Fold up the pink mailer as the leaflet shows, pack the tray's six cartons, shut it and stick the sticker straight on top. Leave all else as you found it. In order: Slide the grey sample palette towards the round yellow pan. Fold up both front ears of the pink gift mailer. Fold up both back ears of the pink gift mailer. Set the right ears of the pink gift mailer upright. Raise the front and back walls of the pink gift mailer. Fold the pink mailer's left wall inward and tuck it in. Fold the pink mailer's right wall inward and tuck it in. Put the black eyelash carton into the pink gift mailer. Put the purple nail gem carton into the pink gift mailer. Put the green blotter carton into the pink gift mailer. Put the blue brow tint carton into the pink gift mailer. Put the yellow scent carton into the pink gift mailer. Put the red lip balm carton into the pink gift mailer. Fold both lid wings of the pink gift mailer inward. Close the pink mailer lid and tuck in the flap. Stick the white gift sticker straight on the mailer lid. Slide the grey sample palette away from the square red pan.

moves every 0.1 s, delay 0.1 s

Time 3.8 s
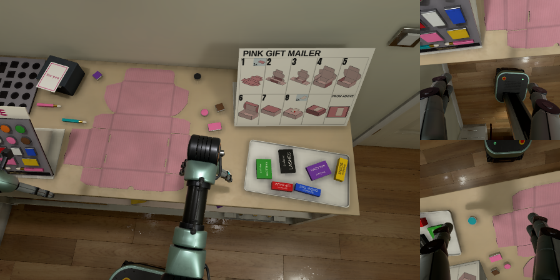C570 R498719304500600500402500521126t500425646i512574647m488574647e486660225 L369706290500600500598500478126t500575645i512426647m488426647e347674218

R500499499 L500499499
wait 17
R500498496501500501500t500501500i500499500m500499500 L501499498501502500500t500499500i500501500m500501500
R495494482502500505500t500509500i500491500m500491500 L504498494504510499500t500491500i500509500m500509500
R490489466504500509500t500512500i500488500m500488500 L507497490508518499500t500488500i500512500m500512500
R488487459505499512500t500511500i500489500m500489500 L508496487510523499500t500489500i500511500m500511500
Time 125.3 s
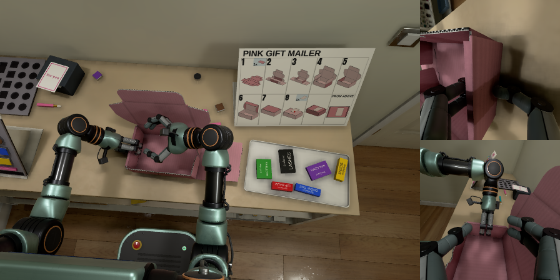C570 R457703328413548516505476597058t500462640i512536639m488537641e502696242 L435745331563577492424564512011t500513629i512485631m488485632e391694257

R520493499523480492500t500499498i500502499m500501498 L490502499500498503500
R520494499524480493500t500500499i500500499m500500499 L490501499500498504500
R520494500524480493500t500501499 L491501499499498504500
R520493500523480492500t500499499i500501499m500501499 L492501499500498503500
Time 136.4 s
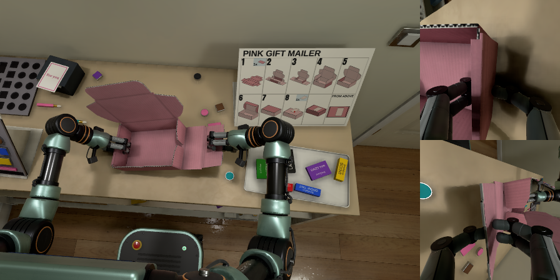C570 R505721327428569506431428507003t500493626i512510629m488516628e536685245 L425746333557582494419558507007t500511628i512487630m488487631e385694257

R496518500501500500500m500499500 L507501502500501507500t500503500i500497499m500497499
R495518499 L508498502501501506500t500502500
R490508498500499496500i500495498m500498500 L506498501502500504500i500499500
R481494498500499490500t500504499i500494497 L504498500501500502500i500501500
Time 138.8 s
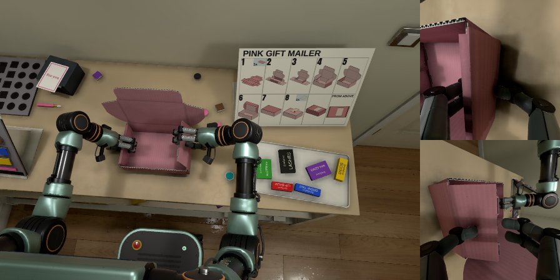C570 R478718330415552508448414505041t500471630i512526630m488532630e519692246 L428747334547588495412547509014t500515629i512485630m488484631e393693257

R500509500500500500500t500499500m500491500
R504511499500500493500t500502500i500498500m500494500
R506514499499500490500t500502501
R507515498499500491500t500502502i500499500
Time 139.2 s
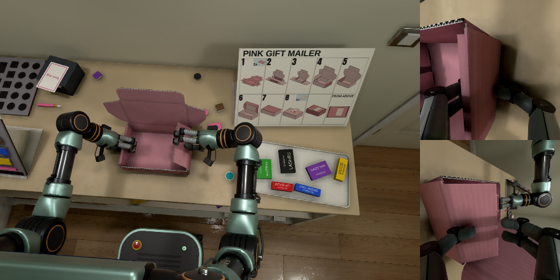C570 R477721331412547509453412504038t500470629i512524631m488525631e519692246 L428747334547588495412547509014t500515629i512485630m488484631e393693257

R507515498499500493500t500498502
R508515498500500494500t500501500i500499500m500498500
R508515498500500494500t500505498i500495498m500495498
R505513498499500491500t500510496i500491497m500492497
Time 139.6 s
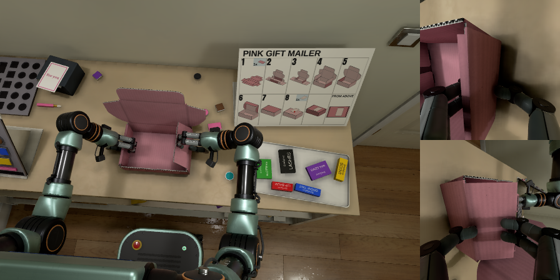C570 R481727330418556508444417505035t500472629i512524630m488524631e519692246 L428747334547588495412547509014t500515629i512485630m488484631e393693258

R500509499498500485500t500502501i500501501m500501501 Lt500499500
R496506499498500481500t500499502m500504502
R495506499499500480500i500507503m500507503
R495506499499500481500i500506504m500506503
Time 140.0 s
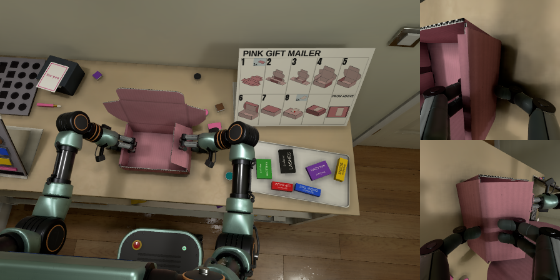C570 R482732330429570507430429507026t500477629i512520629m488520629e515693247 L428747334547588495412547509014t500515629i512485630m488484631e393693257

R495505499498501482500i500505503m500505503
R496505500498501483500i500505503m500504503
R497505500498500483500
R498507500499500485500m500502501
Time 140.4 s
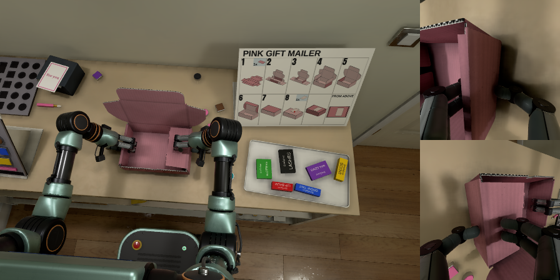C570 R481734330450586505414449509032t500476630i512525631m488525631e505694248 L428747334547588495412547509014t500515629i512485630m488484631e393693258

R499511500499500489500i500501501m500501501
R500512499499500493500i500500501
Ri500499502m500500502
Ri500499502
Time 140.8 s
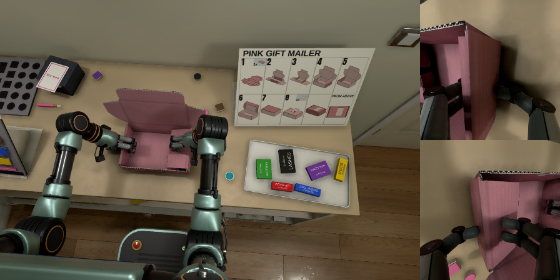C570 R481736331463593505408462509033t500476630i512526630m488525630e497694249 L427747334547588495412548509014t500515629i512485630m488484631e393693258

R501507498i500498502m500499503
hold
Ri500497502m500498502
R501501498i500497501m500497501
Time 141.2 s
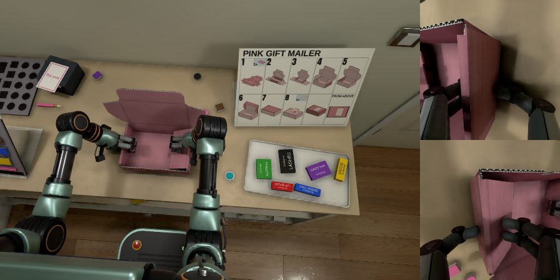C570 R481738331463593504408463509034t500476630i512526631m488526632e497694249 L427747334547588495412548509014t500515629i512485630m488484631e393693258

R501495498500501502500i500496500
R501491499500500504500m500497499
R501493499500500503500i500497499 Li500501500
Ri500497499m500497498
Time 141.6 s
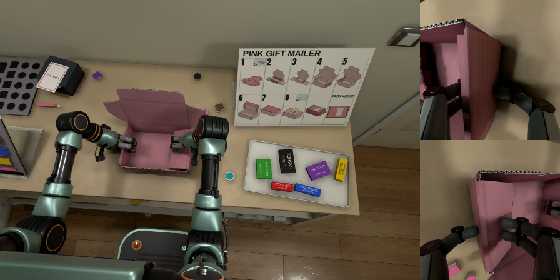C570 R481736330461592504409460509033t500474630i512524632m488525633e498695249 L428747334547588495412548509014t500515629i512485630m488484631e393693258

Rt500502499
R499500499i500498499
R499503499500500498500t500502498i500498498m500500499
R499506499500500496500t500503498
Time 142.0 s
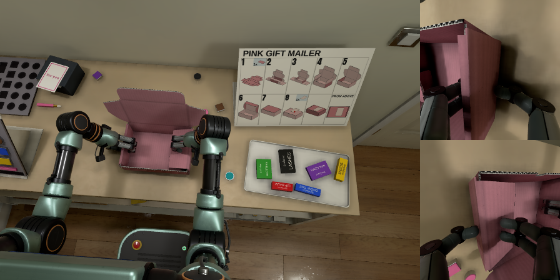C570 R481736330460592504409460509031t500474630i512523632m488522631e499694249 L428747334547588495412548509014t500515629i512485630m488484631e393693257

R499507498500500496500m500501500
R499506498500500497500i500499499m500501500 Lt500500499
R500504498t500501500
hold
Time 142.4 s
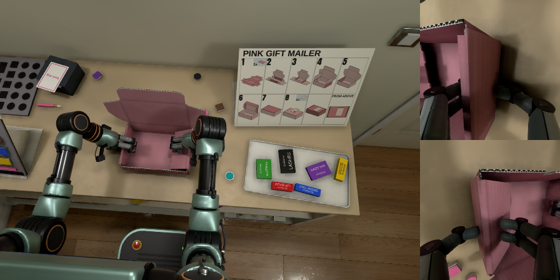C570 R481738330464593504407464509030t500476628i512523630m488523630e496695249 L428747334547588495412548509014t500515629i512485630m488484631e393693257

hold
Rt500500501i500499501 Lt500500501
R500501499
hold
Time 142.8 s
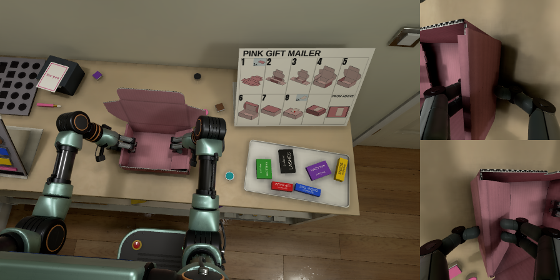C570 R481738330464593504407464509030t500476629i512523630m488524630e496695249 L428747334547588495412548509014t500515629i512485630m488484631e393693257

R499506499500500497500i500500501
R499511499499500495500
R499514499499500494500
R499514499500500494500
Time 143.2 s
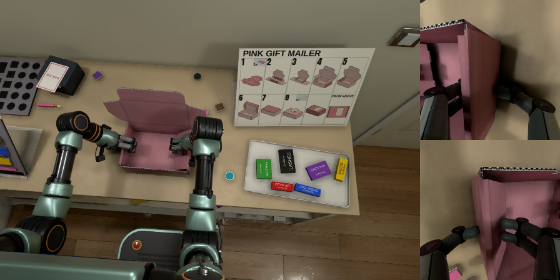C570 R481741330469595503406468510031t500476629i512524631m488524630e494694249 L428747334547588495412548509014t500515629i512485630m488484631e393693257

R499514499500500495500
R498514499500500495500
R499509499
R499504498
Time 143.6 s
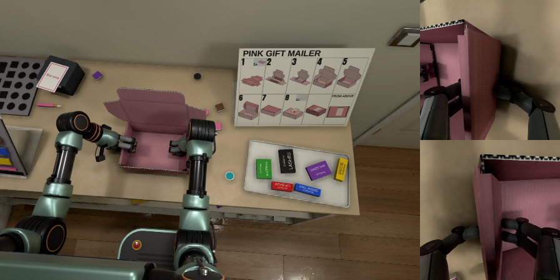C570 R480747330476597503404475510032t500475630i512524631m488524630e490694249 L428747334547588495412547509014t500515629i512485630m488484631e393693257

hold
Rm500499501
Rt500502500i500498500m500499500
R501500499t500507497i500494498m500495498
Rt500512495i500490496m500491496
